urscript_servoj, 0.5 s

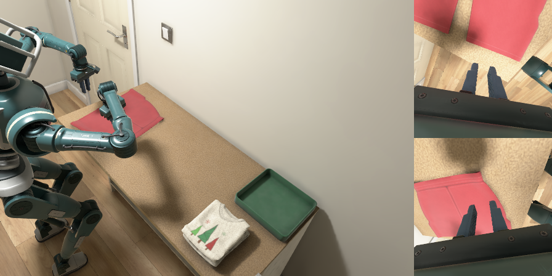R joints 92 47 -83 124 -90 86 150, 388 -124 151, 14 15 -98, -94 -28 -18, 25. L joints 102 52 -93 122 -81 91 3, 376 185 153, 0 0 -100, -92 -40 0, 20. Torso joints 333. Base. Camera -47 -1199 1097, 51 53 -67, 77 -63 9
servoj([1.6128, 0.8201, -1.4497, 2.1688, -1.5698, 1.4989, 2.6261]) # right
rq_move(196) # right
servoj([1.7769, 0.9072, -1.6236, 2.1239, -1.4053, 1.5927, 0.0513]) # left
rq_move(210) # left
set_torso([0.333])
set_base([0.000, 0.000, 0.0000])

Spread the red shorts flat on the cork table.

servoj([1.6119, 0.8221, -1.4494, 2.1688, -1.5695, 1.4976, 2.6241]) # right
servoj([1.7770, 0.9051, -1.6239, 2.1228, -1.4053, 1.5933, 0.0523]) # left
set_base([-0.005, 0.044, 0.0140])
